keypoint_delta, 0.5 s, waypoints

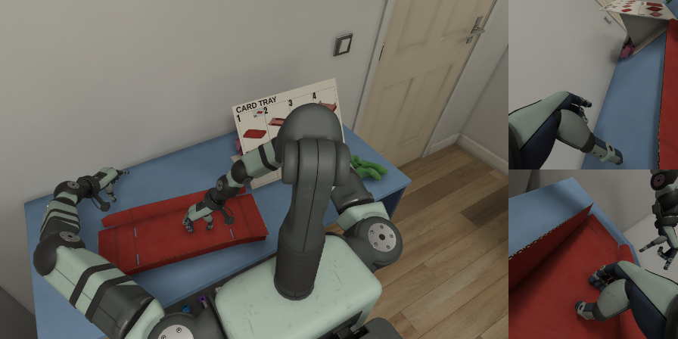R -170 897 629, 0 100 0, -100 0 -10, 38, tips 13 16 104, 18 66 105, 3 69 105, -10 70 102. L -433 813 736, 12 93 36, -30 38 -88, 59, tips 13 9 104, 12 -89 104, 5 -37 63, -8 -34 56. Base. Camera 911, 0 71 71, 100 0 0

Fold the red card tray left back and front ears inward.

R503507500509500501493501498t499494501i500502500m500500500r500500500 L497520493499501497501498505t500501500i500500500m500500500r500499500 B500500500
